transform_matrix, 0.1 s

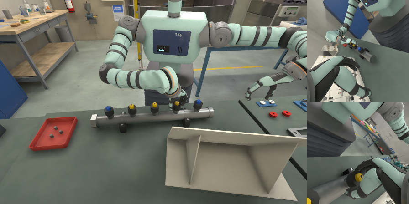R 385 67 107, 0 0 -100, -73 68 0, 49, tips 13 8 104, 20 69 105, 5 69 105. L 368 374 189, 0 0 -100, -17 98 0, 60, tips 12 -3 105, 20 -76 105, 6 -76 105. Base. Camera 860 45 528, -75 -13 -65, -18 98 0
right matrix: -0.680 -0.734 0.004 0.385 -0.734 0.680 0.000 0.067 -0.002 -0.003 -1.000 0.107; gripper: 0.049; thumb: 0.013 0.008 0.104; index: 0.020 0.069 0.105; middle: 0.005 0.069 0.105
left matrix: -0.985 -0.173 -0.004 0.368 -0.173 0.985 0.004 0.374 0.003 0.005 -1.000 0.189; gripper: 0.060; thumb: 0.012 -0.003 0.105; index: 0.020 -0.076 0.105; middle: 0.006 -0.076 0.105
base: 0.000 0.000 0.000

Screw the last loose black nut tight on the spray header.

right matrix: -0.268 -0.963 0.003 0.385 -0.963 0.268 0.001 0.067 -0.002 -0.003 -1.000 0.109; gripper: 0.047; thumb: 0.013 0.009 0.104; index: 0.020 0.068 0.105; middle: 0.006 0.069 0.105
left matrix: -0.985 -0.173 -0.003 0.368 -0.173 0.985 0.003 0.374 0.003 0.003 -1.000 0.189; thumb: 0.012 -0.003 0.104; index: 0.020 -0.075 0.105; middle: 0.006 -0.075 0.105
